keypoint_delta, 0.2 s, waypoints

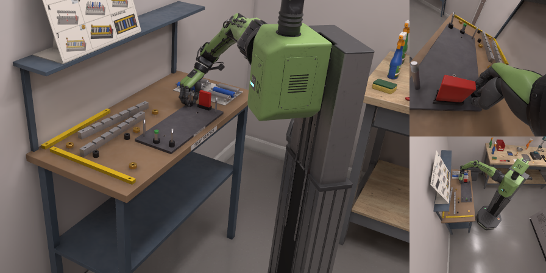R -12 941 1974, 1 100 -4, -80 -2 -60, 17, tips 15 31 124, 24 64 126, 6 63 125, -10 42 56. Base. Camera 964, 2 49 87, 100 -5 0

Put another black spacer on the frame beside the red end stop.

R500500500515500510487499488t500490500i500507500m500507500r500498509 B500500500
